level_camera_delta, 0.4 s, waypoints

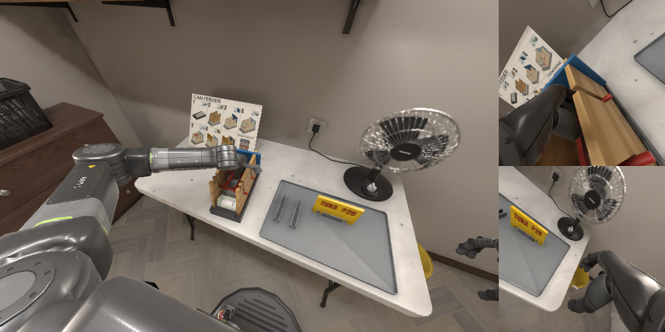R 472 412 85, 0 100 0, 41 0 91, 68, tips 15 5 125, 24 88 125, 7 88 126, -10 40 66, -22 39 60. L -55 544 483, -13 99 5, -32 1 -95, 21, tips 15 -29 125, 24 -64 125, 6 -67 125, -10 -40 66, -21 -39 60. Base. Head 20 43. Camera 646, -1 71 70, 100 1 0

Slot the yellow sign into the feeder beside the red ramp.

R500500500t500500500i500500500m500500500r500500500l500500500 L509394496499501500507t500504500i500496500m500498500r500500499l500500499 B500500500
